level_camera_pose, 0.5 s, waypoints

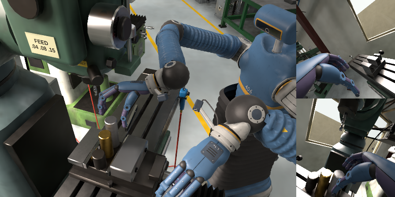R -107 534 543, -48 81 -32, -87 -39 32, 69, tips 15 -1 143, 23 83 142, 6 84 142, -11 85 138. L 56 503 283, -45 88 -13, 54 38 75, 65, tips 15 -1 143, 23 -82 142, 6 -82 142, -10 -82 138. Camera 733, 0 64 77, 100 0 0
R473634386452581468413461532069t500500500i500500500m500500500r500500500 L514626321455588487554538575065t500500500i500500500m500500500r500500500

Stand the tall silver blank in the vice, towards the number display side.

R497623389452581468413461532070t500499500 Lt500501500i500499500m500500501
